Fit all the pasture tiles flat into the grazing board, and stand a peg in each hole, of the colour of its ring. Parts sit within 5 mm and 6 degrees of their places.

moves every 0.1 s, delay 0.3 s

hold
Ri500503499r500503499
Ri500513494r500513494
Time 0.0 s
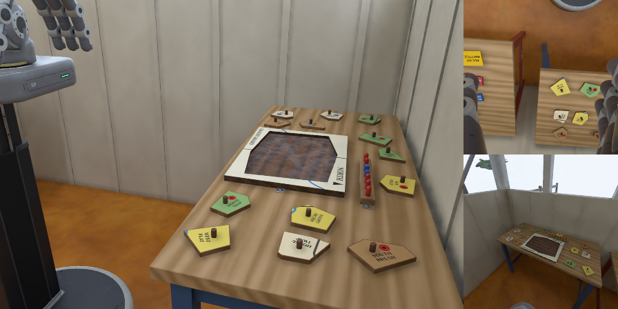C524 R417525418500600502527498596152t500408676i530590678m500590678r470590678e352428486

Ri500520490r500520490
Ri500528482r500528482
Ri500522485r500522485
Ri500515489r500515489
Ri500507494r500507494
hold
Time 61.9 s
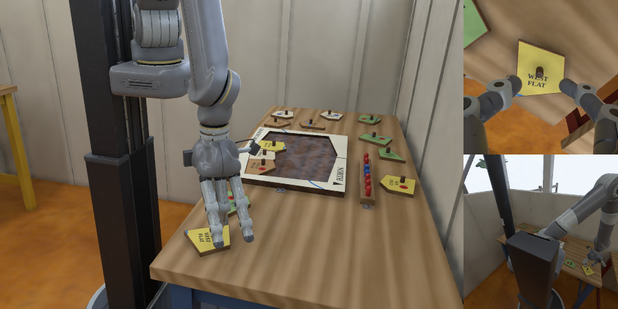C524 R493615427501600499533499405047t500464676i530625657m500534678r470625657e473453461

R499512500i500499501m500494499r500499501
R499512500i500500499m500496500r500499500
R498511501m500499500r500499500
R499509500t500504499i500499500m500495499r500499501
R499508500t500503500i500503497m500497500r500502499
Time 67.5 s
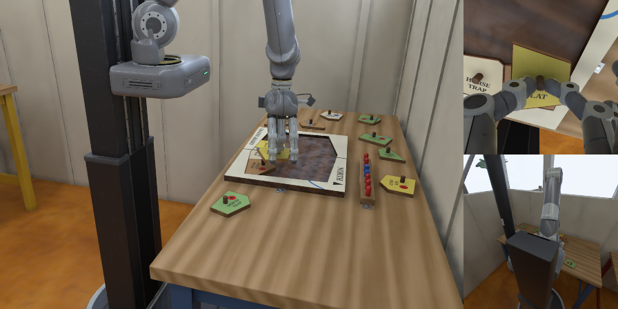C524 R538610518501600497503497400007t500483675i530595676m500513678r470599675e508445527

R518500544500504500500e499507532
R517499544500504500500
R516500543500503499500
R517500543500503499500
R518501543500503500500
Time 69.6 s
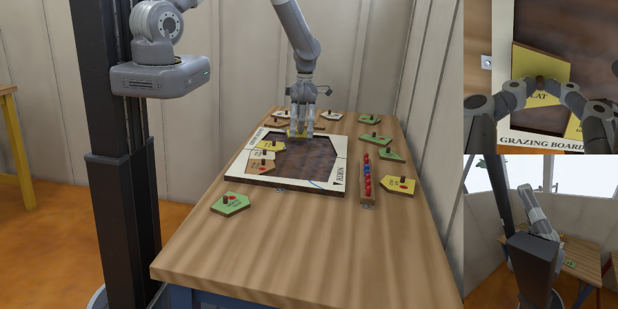C524 R566619585500600496484496401007t500483675i530595676m500513678r470598675e510468577

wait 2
R500500500499500501500
R500501500499500503500
R500502500499500503500
R500504500
R500504500
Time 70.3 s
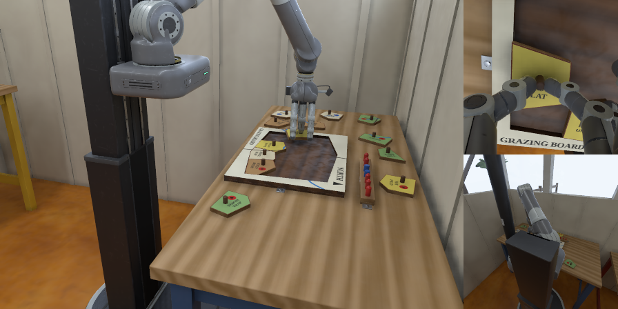C524 R566619585500600495484495401007t500483675i530595676m500513678r470598675e510468577

R500504500
R500503500
R500503500
R500502500
R500502500
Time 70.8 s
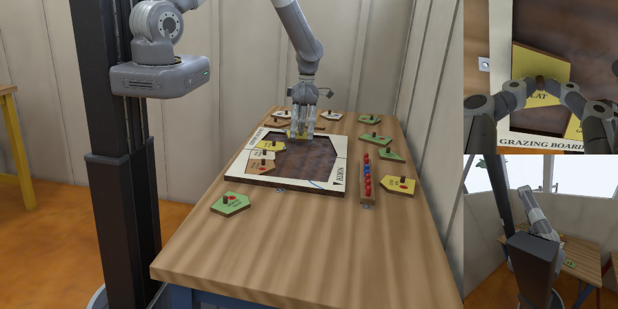C524 R566621585497600494484494401007t500483675i530595676m500513678r470598675e511470578

R500502501
hold
R499501500
R499501500
R500501500
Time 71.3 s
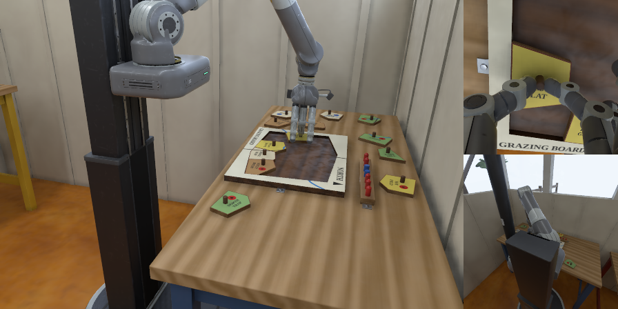C524 R567622585497600494484494401007t500483675i530595676m500513678r470598675e512471578

R500501500
hold
R500501500
R500502500
R500500500
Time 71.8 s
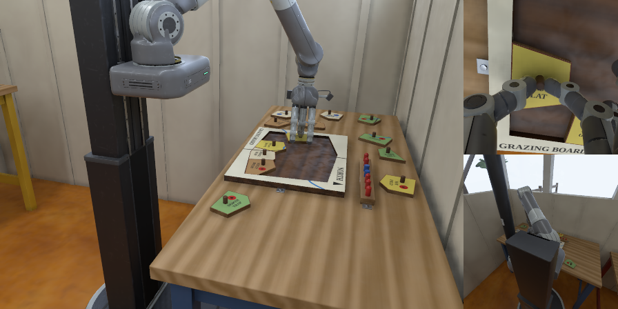C524 R566623585497600494484494401007t500483675i530595676m500513678r470598675e512472578

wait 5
Rt500508497m500485494r500499500
Rt500503499m500494498
Rt500499500m500501500r500501500
Rt500498500m500502500r500501500
Rt500497500m500503500
hold
hold
hold
Rt500498500m500502500
R500499500t500495500i500514492m500505500r500512492
R500498500i500517491m500503500r500514491
R500497499t500494501i500517490m500507500r500516490
R500496499i500514490r500515490
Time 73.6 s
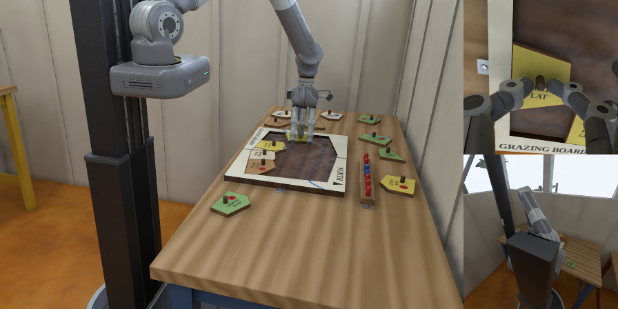C524 R566623585497600494484494401015t500479675i530595676m500518678r470599675e512472578

Ri500513490r500512491
Rr500507494
Rt500499500r500504496
Ri500503498
R500499500r500504497
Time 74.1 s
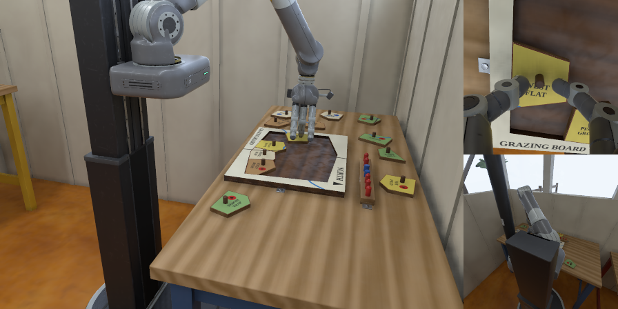C524 R567622585497600494484494401028t500473676i530620661m500525678r470621660e512471578

R500490499i500501499r500503497
R498480497r500504496
R490478485r500502498
R481484470500499500500i500504497r500501499
R478491460500498500500i500503497
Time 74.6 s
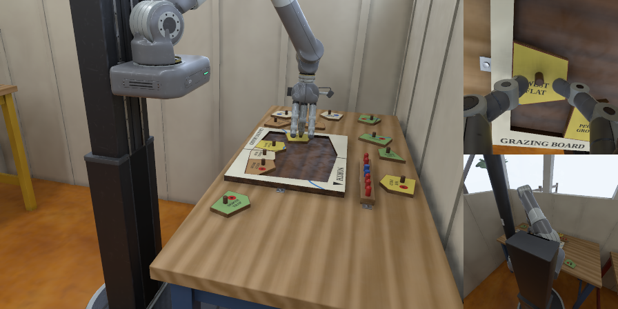C524 R567619585497600494484494401029t500472676i530624658m500525678r470623658e511470578

R478496457500498500500i500503497
R480499457500498500500
R481500456500498500500t500499500m500501500
R482499454500498500500
R483498454501498500500t500498500m500502500
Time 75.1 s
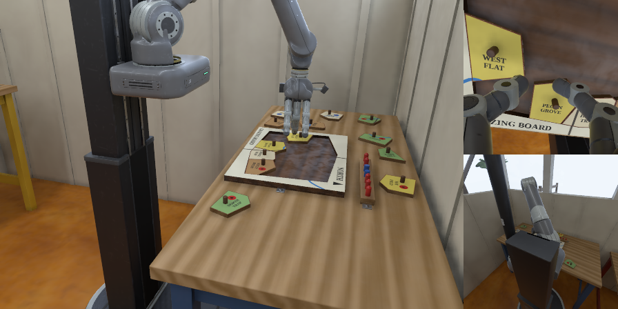C524 R556613567498600495487495401029t500472676i530624657m500525678r470625657e507458568

R483499454500498500500
R483499454500498500500t500498500m500502500
R484499455500498500500
R484499453500498501500t500498500m500502500
R484499454500498501500
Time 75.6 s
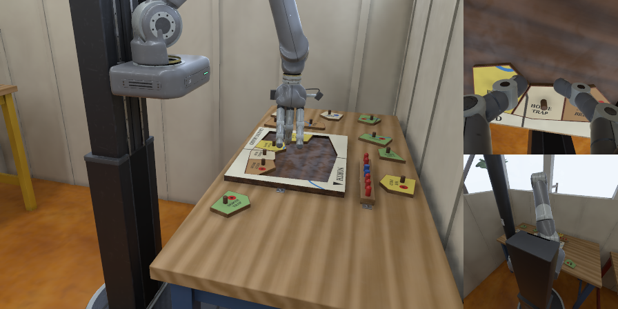C524 R547612541499600496491496400033t500471676i530624657m500527678r470625657e509451551

R483499454500498500500t500498500m500502500
R482499454500498500500t500498500m500502500
R482499455500498500500
R481500455500498500500t500498500m500502500
R479500456500498500500
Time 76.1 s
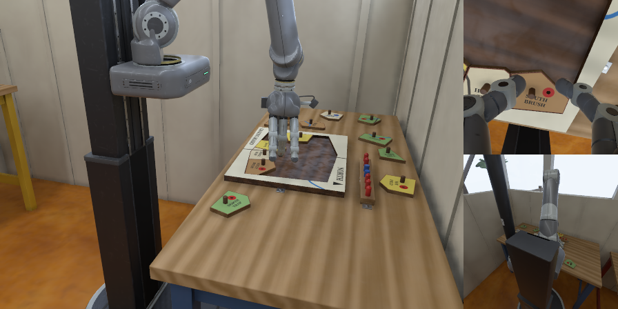C524 R538612515499600496496496400038t500468676i530624657m500530678r470625657e510447531

R478499457500498500500t500498500m500502500
R478499458500497500500
R473500462500497500500t500498500m500502500
R467501468500498500500
R460502478500498500500t500498500m500502500
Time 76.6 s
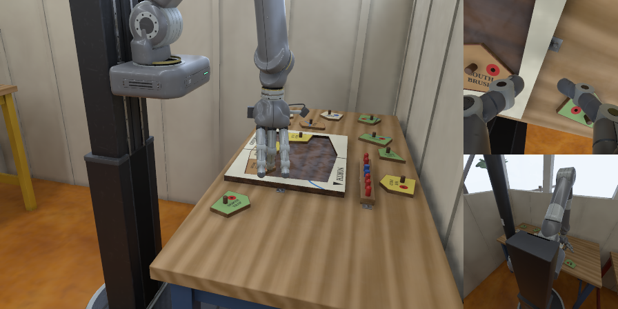C524 R526611491500600497500497400042t500466676i530624657m500532678r470625657e506445509

R455504487
R459505481500499500500
R468506469501498500500
R479505470
R488504478500500500500
